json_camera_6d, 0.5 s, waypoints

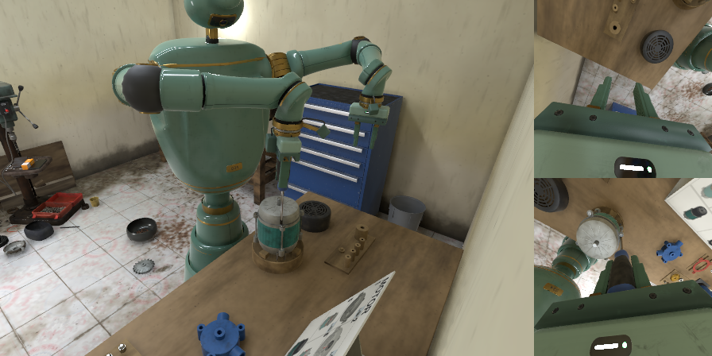R 36 3 774, -8 88 46, 15 47 -87, 29. L 309 -111 996, -1 88 47, -91 -20 36, 40. Base. Camera 676, 1 -88 -47
{"right": {"position": [0.036, 0.003, 0.774], "rotation": [0.986, -0.002, 0.166, 0.148, 0.470, -0.870], "gripper": 0.029}, "left": {"position": [0.309, -0.111, 0.996], "rotation": [-0.414, 0.424, -0.806, -0.910, -0.202, 0.361], "gripper": 0.040}, "base": [0.000, 0.000, 0.000]}

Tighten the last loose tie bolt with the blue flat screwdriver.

{"right": {"position": [0.040, 0.005, 0.771], "rotation": [0.358, -0.385, 0.850, 0.933, 0.180, -0.311], "gripper": 0.019}, "left": {"position": [0.308, -0.111, 0.996], "rotation": [-0.413, 0.421, -0.808, -0.911, -0.203, 0.359], "gripper": 0.040}, "base": [0.000, 0.000, 0.000]}
